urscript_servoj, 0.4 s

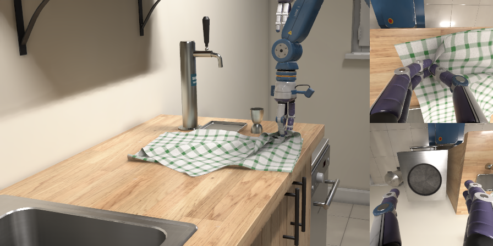R joints 164 1 83 -1 -80 -90, 534 -235 1226, 0 0 -100, 0 100 0, 126, tips 0 -75 146, 12 74 147, -12 74 147. L joints 154 0 129 -15 -24 -81, 424 248 951, 1 11 -99, 8 99 11, 0, tips 0 6 146, 12 -6 147, -12 -6 147. Torso joints 729. Camera 76 1709 1340, 40 -88 -23, -91 -41 -4
servoj([2.8624, 0.0214, 1.4542, -0.0219, -1.3914, -1.5757]) # right
rq_move(0) # right
set_thumb([0.000, -0.075, 0.146]) # right
set_index([0.012, 0.074, 0.147]) # right
set_middle([-0.012, 0.074, 0.147]) # right
servoj([2.6895, -0.0055, 2.2562, -0.2545, -0.4159, -1.4136]) # left
rq_move(255) # left
set_thumb([0.000, 0.006, 0.146]) # left
set_index([0.012, -0.006, 0.147]) # left
set_middle([-0.012, -0.006, 0.147]) # left
set_torso([0.729])

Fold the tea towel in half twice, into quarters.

servoj([2.8621, 0.0208, 1.4534, -0.0206, -1.3922, -1.5759]) # right
servoj([2.6345, -0.2594, 2.2299, 0.0884, -0.3905, -1.3580]) # left
set_thumb([0.000, -0.020, 0.131]) # left
set_index([0.012, 0.014, 0.137]) # left
set_middle([-0.012, 0.015, 0.136]) # left
